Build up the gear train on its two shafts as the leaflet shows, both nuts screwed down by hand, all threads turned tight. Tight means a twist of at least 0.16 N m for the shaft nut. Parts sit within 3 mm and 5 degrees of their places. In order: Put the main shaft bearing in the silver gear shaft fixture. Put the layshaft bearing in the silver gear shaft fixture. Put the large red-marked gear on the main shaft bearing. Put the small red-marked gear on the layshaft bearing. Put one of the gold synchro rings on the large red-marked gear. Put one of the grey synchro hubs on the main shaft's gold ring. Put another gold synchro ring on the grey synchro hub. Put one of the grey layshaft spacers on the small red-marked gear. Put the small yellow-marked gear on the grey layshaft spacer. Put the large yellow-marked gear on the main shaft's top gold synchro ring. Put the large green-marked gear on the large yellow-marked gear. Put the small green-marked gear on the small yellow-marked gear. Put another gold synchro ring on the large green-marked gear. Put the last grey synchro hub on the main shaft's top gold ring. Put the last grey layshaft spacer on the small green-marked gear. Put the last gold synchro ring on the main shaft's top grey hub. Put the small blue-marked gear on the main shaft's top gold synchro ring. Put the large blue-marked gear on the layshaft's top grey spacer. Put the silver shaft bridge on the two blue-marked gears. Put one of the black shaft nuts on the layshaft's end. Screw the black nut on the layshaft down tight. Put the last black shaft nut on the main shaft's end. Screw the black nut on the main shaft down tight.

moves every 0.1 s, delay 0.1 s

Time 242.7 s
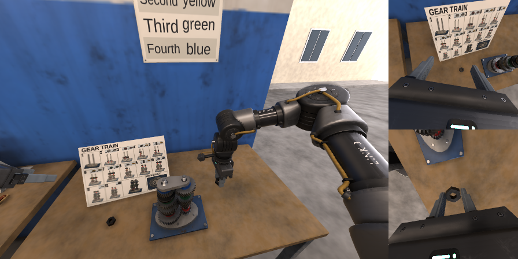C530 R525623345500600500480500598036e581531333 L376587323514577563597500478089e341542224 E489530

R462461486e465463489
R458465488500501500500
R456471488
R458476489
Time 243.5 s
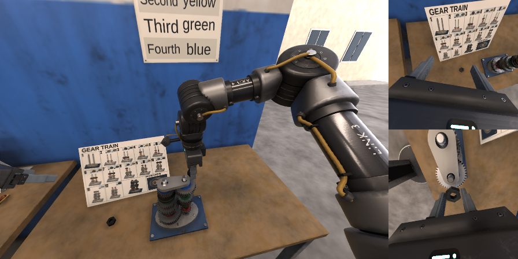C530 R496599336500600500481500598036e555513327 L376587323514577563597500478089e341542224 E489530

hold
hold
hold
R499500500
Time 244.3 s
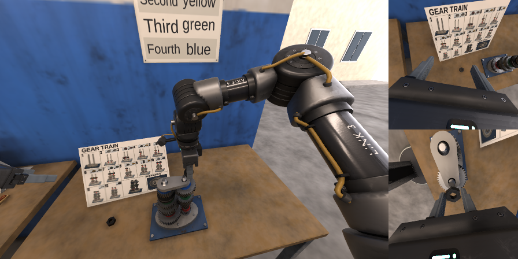C530 R493599335500600500481500598036e553513327 L376587323514577563597500478089e341542224 E489530

R494501499
R495502499
R495502499
R495502499
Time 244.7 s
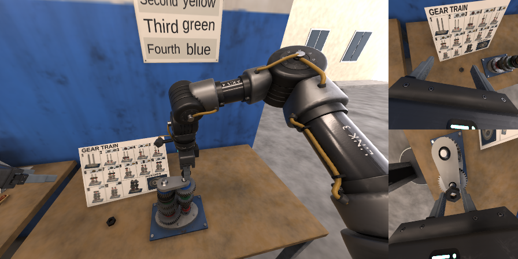C530 R491600335500600500481500598036e550514327 L376587323514577563597500478089e341542224 E489530

R496502499
R498502500
R499502500
R500503501
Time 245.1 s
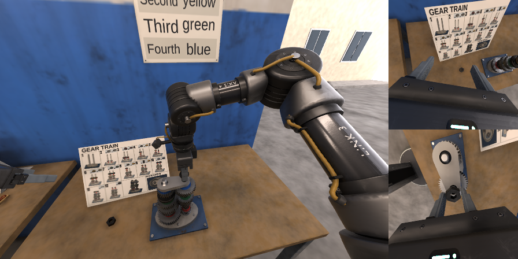C530 R489601335500600500481500598036e549514327 L376587323514577563597500478089e341542224 E489530

R500504501
R500505500
R500506500
R500507500
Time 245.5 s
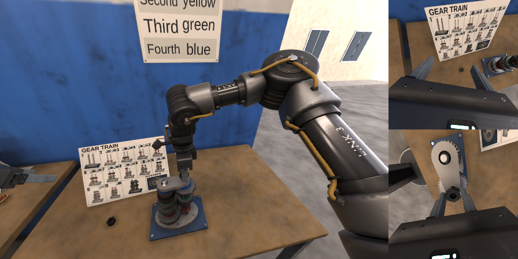C530 R489602335500600500481500598036e548515328 L376587323514577563597500478089e341542224 E489530

R500506500
R500506500
R500505501
R500500500500500500500
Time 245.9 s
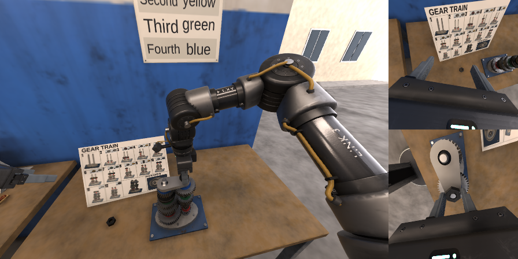C530 R489605335500600499481501598036e548517328 L376587323514577563597500478089e341542224 E489530

hold
hold
hold
hold
hold
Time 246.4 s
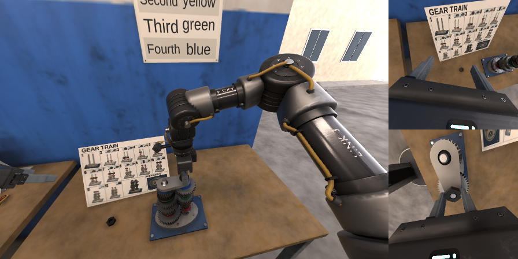C530 R489605335500600499481501598036e548517328 L376587323514577563597500478089e341542224 E489530

R500500501500505500500
R500500501501523500500
R500501501501541500500
R500501501500551500500
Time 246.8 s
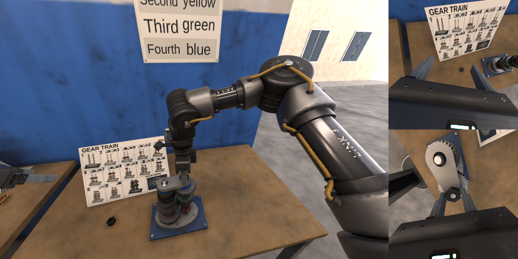C530 R489605335500600500502500600036e548518329 L376587323514576563597500478089e341542224 E489530

R500501501500553500500
R500501501501553500500
R500501501500552500500
R500501501500553500500
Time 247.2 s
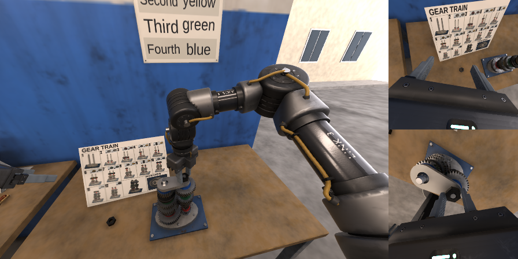C530 R489605335500600500570501571036e549522331 L376587323514576563597500478089e341542224 E489530

R500501501500553500500
R500501501500552500500
R500501501500553500500
R500501501500552500500
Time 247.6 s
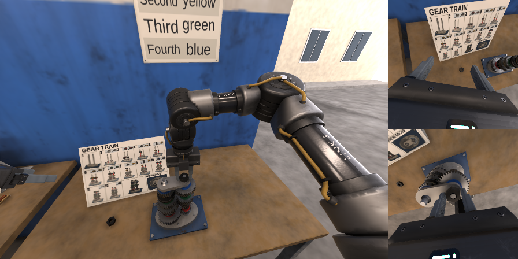C530 R489605335500600500600500503036e549526333 L376587323514576563597500478089e341542224 E489530

R500501501500553500500
R500501500500552500500
R500501500500552500500
R500501500500552500500
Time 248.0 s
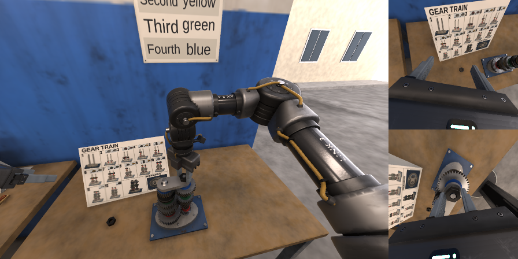C530 R489605335500600500574501433036e549529334 L376587323514577563597500478089e341542224 E489530

R500501500500552500500
R500501500500553500500
R500501500500552500500
R500501500500552500500
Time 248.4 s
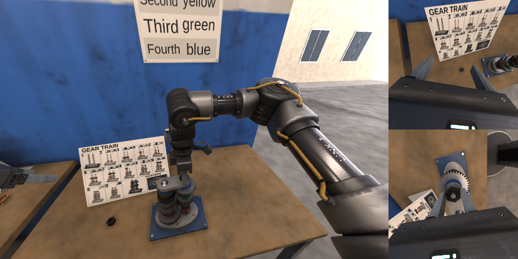C530 R489605335500600501507501400036e549529334 L376587323514577563597500478089e341542224 E489530

R500501500500544500500
R500501500500525500500
hold
hold
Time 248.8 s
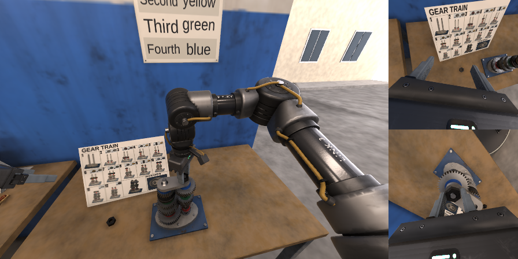C530 R489605335500600501458501409036e549529334 L376587323514577563597500478089e341542224 E489530

R500501500500477500514e500477491
R500501500500453500510e498459482
R500501500500442500500e497465483
R500501500500441500500
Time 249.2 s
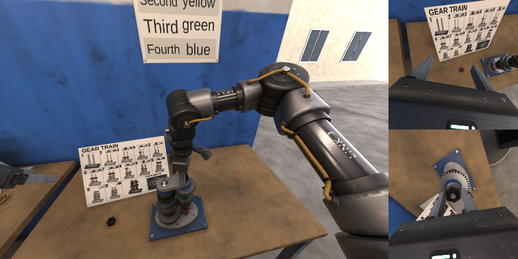C530 R489605335500600500499500400045e548521331 L376587323514576563597500478089e341542224 E489530

R500500501500442500500
R501500501500443500500e497489494
R501499500500442500500e498492495
R500499499500442500500
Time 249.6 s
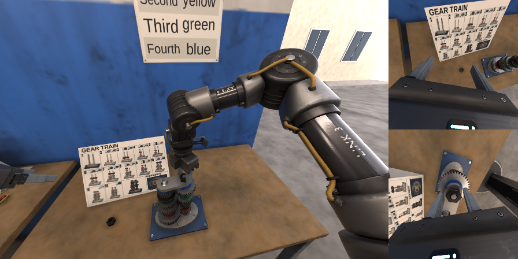C530 R489605335500600500574500433046e547515327 L376587323514577563597500478089e341542224 E489530

R500500499500443500500
R500500501500443500500
R500500501500443500500
R500500500500443501500e496489492
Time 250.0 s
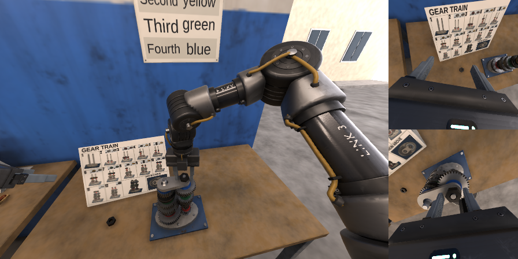C530 R489605335500600499600500509046e547512325 L376587323514577563597500478089e341542224 E489530

R500500500500441501500
R500500500500442500500
R500499500500442500500
R500500500500443500500
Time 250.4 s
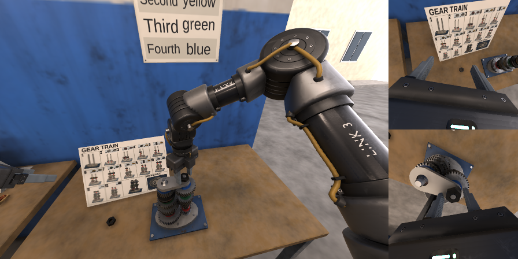C530 R489605335500600500559500581046e545508322 L376587323514577563597500478089e341542224 E489530

R500500500500443500500e495489491
R500500500500442500500
R500499500500442500500
R500500500500443501500
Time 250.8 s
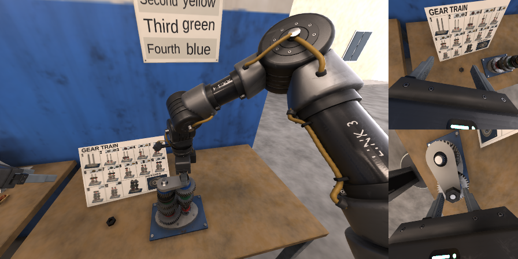C530 R489605335501600500480500598046e542504319 L376587323514577563597500478089e341542224 E489530

R500500500500442501500e499496497
R501500500500450500467
R501500500500489500500
R500500500500531500500
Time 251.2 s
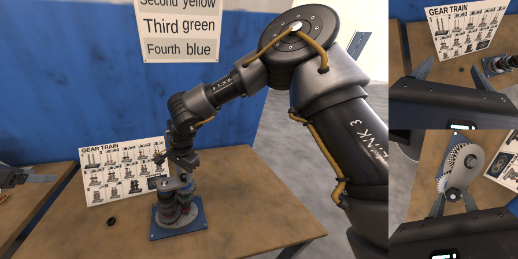C530 R489605335500600500420500560037e541502317 L376587323514577563597500478089e341542224 E489530

R499500500500553500500
R499500500500558500500
R499500500500559500500
R499499500500559500500
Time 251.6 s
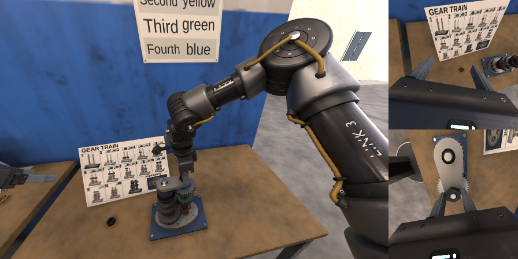C530 R489605335500600500481500598036e543505320 L376587323514577563597500478089e341542224 E489530

R499499500500558500500e505509507
R499500500500558500500
R499500501500558500500
R499500501500559500500e504509507
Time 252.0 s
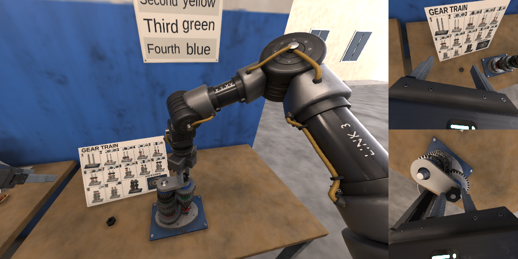C530 R489605335500600500559500580036e545509323 L376587323514576563597500478089e341542224 E489530

R499500501500559500500
R499500501500559500500
R499500501500558500500
R499499501500559500500e503508505
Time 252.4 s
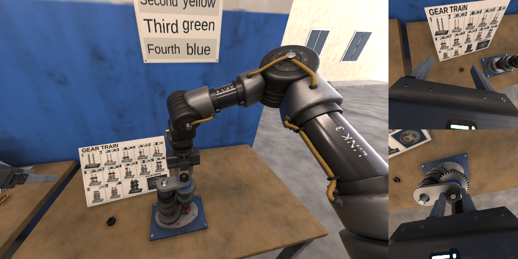C530 R489605335500600499600500509036e547513326 L376587323514576563597500478089e341542224 E489530

R499499501500558500500
R499499501501558500500
R500500501500558500500e499502501
R500500501500559500500e499498499
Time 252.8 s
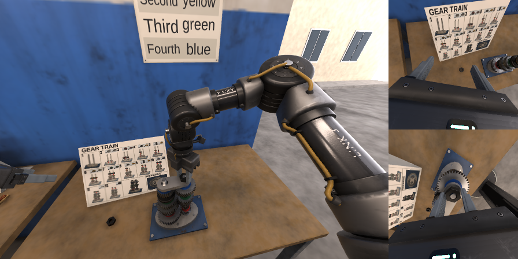C530 R489605335500600500574500433036e548517329 L376587323514577563597500478089e341542224 E489530

R500500501500559500500
R500500501500558500500e500501500
R500500501500558500500e499497498
R500500501500554500500
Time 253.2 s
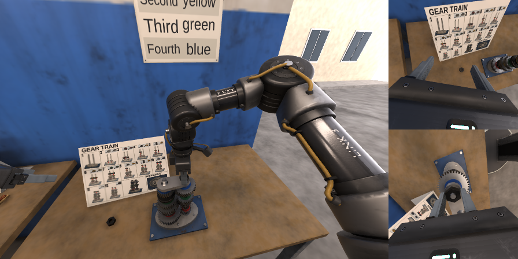C530 R489605335500600500498500400036e548518329 L376587323514577563597500478089e341542224 E489530

R500499500500534500500
R500499500500513500500
hold
hold
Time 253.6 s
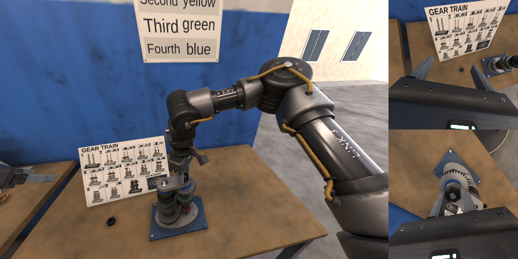C530 R489605335500600500458500409036e548518329 L376587323514577563597500478089e341542224 E489530

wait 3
R501499500
hold
hold
R501499500500477500514
R501499500500453500510e498490495
R501499500500443500500
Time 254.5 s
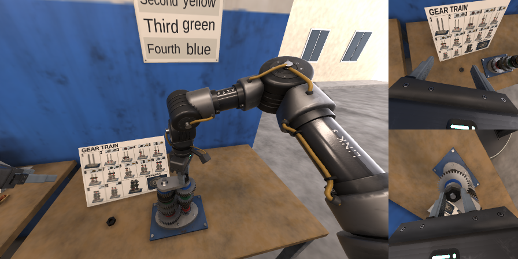C530 R489605335500600500479500402038e548518329 L376587323514577563597500478089e341542224 E489530

R500499499500442500500
R500500499500442500500e497490493
R500500500500442500500
R500500500500442500500
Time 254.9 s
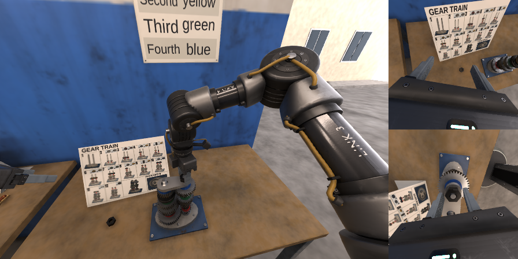C530 R489605335500600500558500419046e547514326 L376587323514577563597500478089e341542224 E489530

R500500500500442500500
R500500500500443500500e496489492
R500500500500442500500
R500500500500443500500
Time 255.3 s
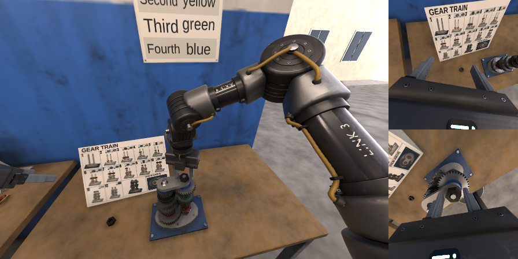C530 R489605335500600500599500489046e546510324 L376587323514577563597500478089e341542224 E489530

R500500500500443501500e496490492
R500500500500443501500
R501500500500442500500
R501500499500442500500
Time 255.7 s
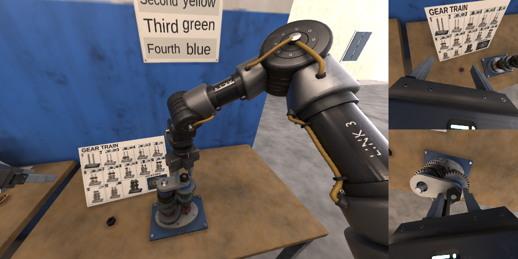C530 R489605335500600500575500567046e544505320 L376587323514577563597500478089e341542224 E489530

R500499500500443500500e494489491
R500499500500442500500
R500500500500442500500e499497497
R501500500500442500500
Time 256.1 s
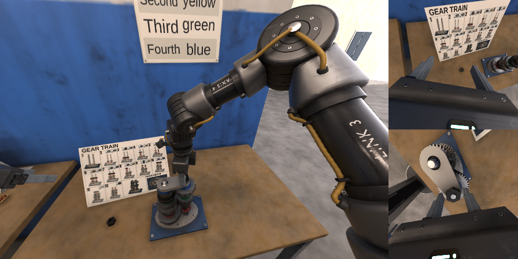C530 R489605335501600500500500600046e541502317 L376587323514577563597500478089e341542224 E489530

R501500501500443501500e502501501
R500500500500443500500
R500500500500450500467e502503504
R500500500500489500500
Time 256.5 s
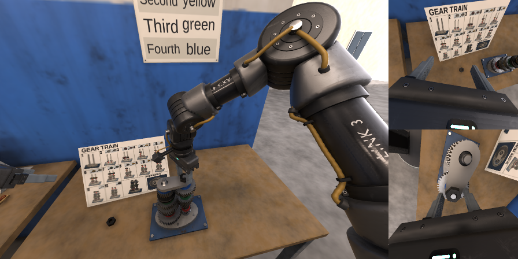C530 R489605334500600500427500568046e541501316 L376587323514577563597500478089e341542224 E489530

R500500500500531500500
R500501500500554500500
R500501500500559500500
R500501500500558500500
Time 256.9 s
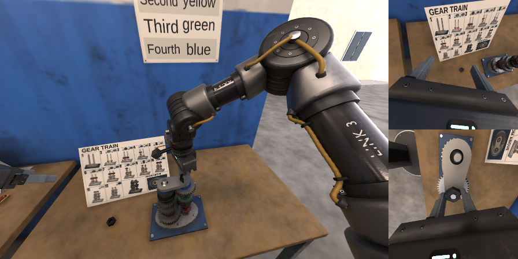C530 R489605335500600500461500592035e543505320 L376587323514577563597500478089e341542224 E489530

R500501500500558500500
R501501500500558500500
R501501500500558500500e505509507
R501501500500557500500
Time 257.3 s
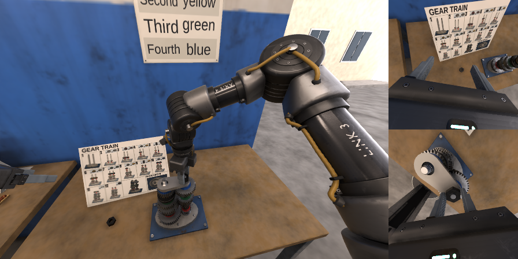C530 R489605335500600500542500591035e546510324 L376588323514577563597500478089e341542224 E489530

R501501500500558500500
R501501499500558500500
R500501499500558500500e503509505
R500501499500557500500
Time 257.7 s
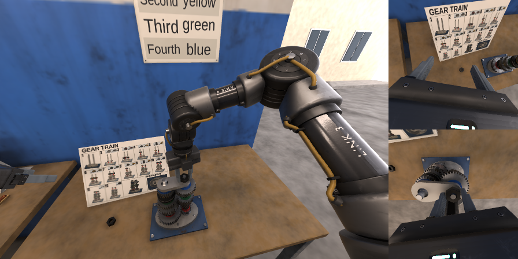C530 R489605335500600500596500528035e547514326 L376587323514577563597500478089e341542224 E489530

R500501499500557500500
R500501499500557500500
R500500499500557500500e501502502
R500501500500558500500e500497499
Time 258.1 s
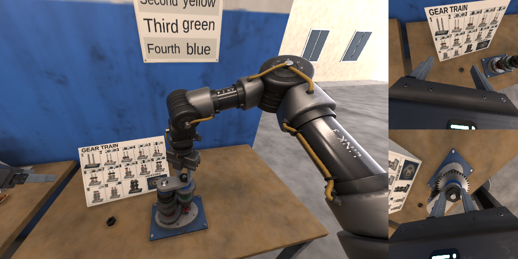C530 R489605335500600500586500449035e548518329 L376587323514577563597500478089e341542224 E489530

R500501500500558500500
R500501500500558500500e501501500
R500501500500558500500e500498499
R500501500500558500500
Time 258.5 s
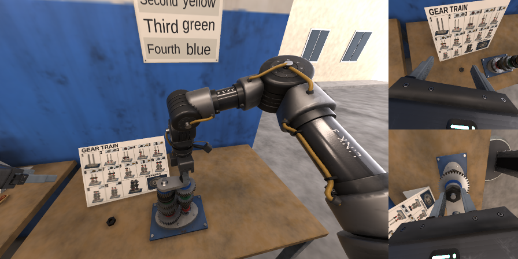C530 R489605335500600500519500402035e548518329 L376587323514577563597500478089e341542224 E489530

R500501500500553500500e500498499
R500501500500534500500
R500501500500514500500
hold
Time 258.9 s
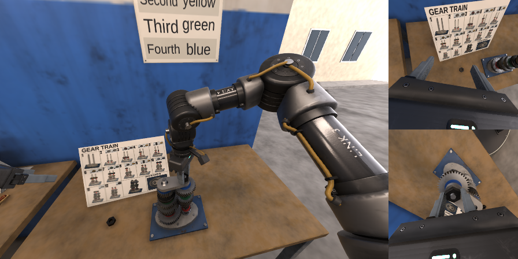C530 R489605335500600500459500409035e548517328 L376587323514577563597500478089e341542224 E489530

hold
R500501500500476500515e499494497
R500501500500453500511
R500501500500443500500
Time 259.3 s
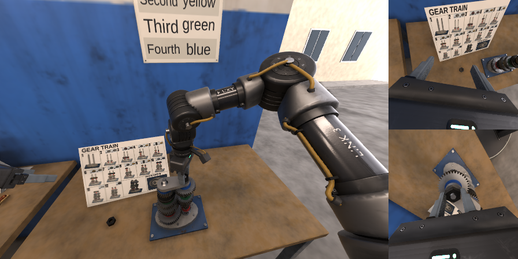C530 R489605335500600500478500402038e548516328 L376587323514576563597500478089e341542224 E489530

R500500500500442500500e498489493
R500499500500441500500
R500499500500442500500
R499499500500442501500e497490493
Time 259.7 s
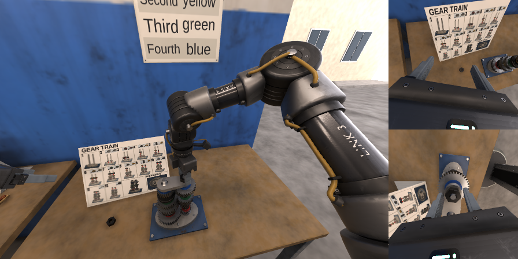C530 R489606335500600500559500419046e547512325 L376587323514577563597500478089e341542224 E489530

R500500500500443501500
R500500500500443500500
R500499500501443500500
R500499500500443500500e495489491
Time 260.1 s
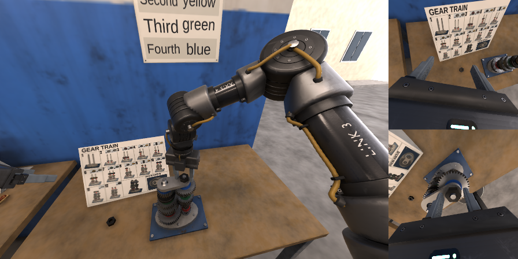C530 R489605335500600500599500489046e545508323 L376587323514577563597500478089e341542224 E489530

R500500500500442500500
R500500500500442500500
R500500500500442500500e494490491
R500500500500443500500
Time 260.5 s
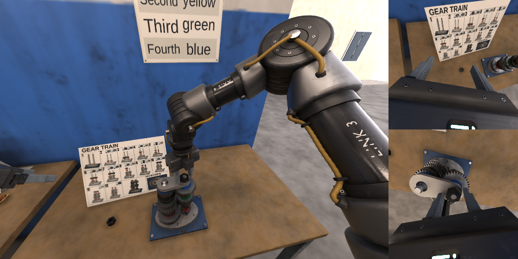C530 R489605335500600500575500567046e543504319 L376587323514577563597500478089e341542224 E489530

R500500500500442501500e498496496
R500499500500442501500
R501500500500442500500e502502502
R501500500500442500500
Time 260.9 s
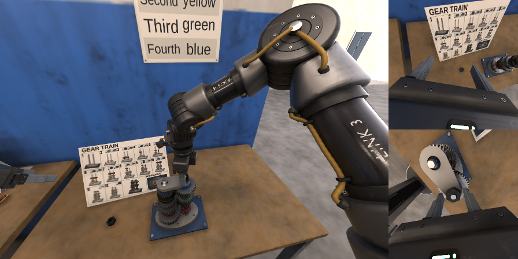C530 R489605335500600500501500600046e541502317 L376587323514577563597500478089e341542224 E489530

R500500500500442500500e500501501
R500500500500442500500
R500500500500450500467e500501501
R500500500500490500500
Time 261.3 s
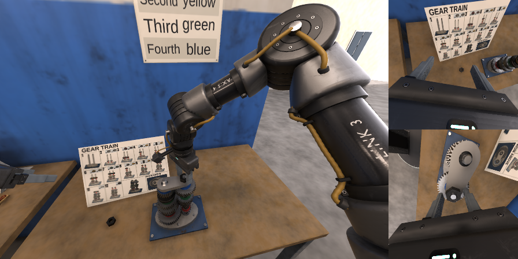C530 R489605335500600500426500568046e541502317 L376587323514577563597500478089e341542224 E489530

R500500500500531500500
R500500501500553500500
R500500500500559500500
R501500500500559500500
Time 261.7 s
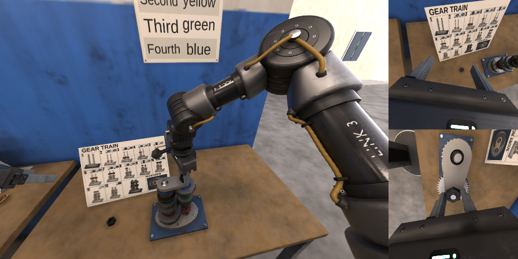C530 R489605335500600500460500592035e543504319 L376587323514577563597500478089e341542224 E489530

R501500500500558500500
R501500500500557500500
R501500500500557500500e504508506
R501500500500558500500
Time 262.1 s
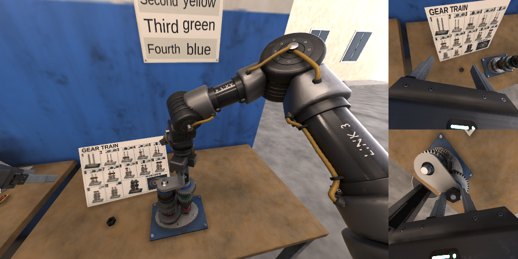C530 R489605335500600500542500591035e546509323 L376587323515577563597500478089e341542224 E489530

R500500500500558500500
R500500500500558500500
R500500500500557500500e503509506
R500500499500558500500
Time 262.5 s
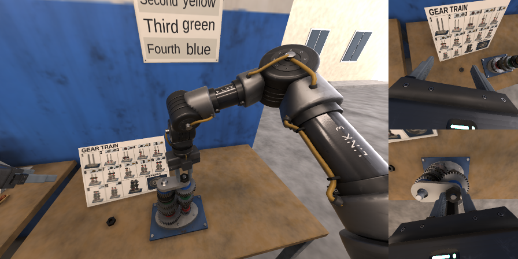C530 R489605335500600500596500529035e547513326 L376587323514577563597500478089e341542224 E489530

R500500499500557500500
R500500499500558501500e503509505
R499500499500557501500
R499501499500558500500e500500500
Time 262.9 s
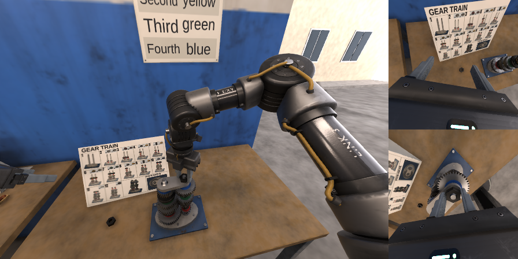C530 R489605335500600500586500449035e548517328 L376587323514577563597500478089e341542224 E489530

R499501500500558500500
R499500500500558500500e501503502
R499500500500558500500e501498499
R499500500500558500500
